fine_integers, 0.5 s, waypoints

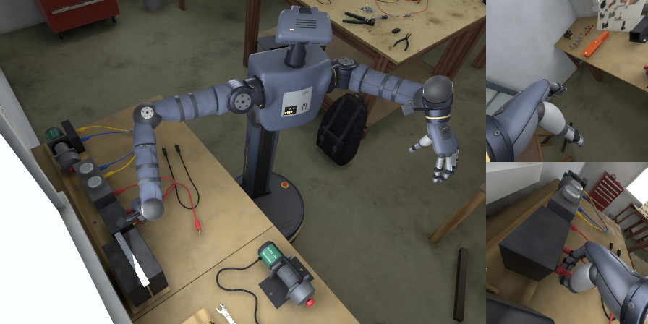R 250 -672 61, 2 -9 -100, -98 -21 0, 11, tips 15 33 124, 23 59 126, 7 60 125, -10 43 56, -22 42 51. L 586 170 461, 0 0 -100, -100 0 0, 96, tips 15 12 123, 21 -106 124, 4 -106 125, -13 -107 122, -28 -104 102. Base. Camera 962 -593 1248, -56 26 -79, 36 93 5
24983,-67160,6110,24034,-19336,1154,1135,1549,3288,12424,2315,5851,12591,661,5994,12485,-1028,4271,5611,-2202,4213,5060,58633,17045,46057,22214,-22206,-2,9600,1502,1199,12308,2111,-10565,12424,401,-10618,12530,-1255,-10691,12154,-2815,-10436,10223,0,0,0

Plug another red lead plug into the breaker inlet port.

25107,-67775,6166,24088,-19387,1455,0,2050,6388,11023,2015,4052,11791,561,4594,11785,-1062,4215,5564,-2136,4168,5098,58625,17027,46061,22215,-22207,-2,9600,1501,1196,12309,2111,-10564,12424,401,-10617,12530,-1256,-10692,12153,-2815,-10435,10223,0,-1,1
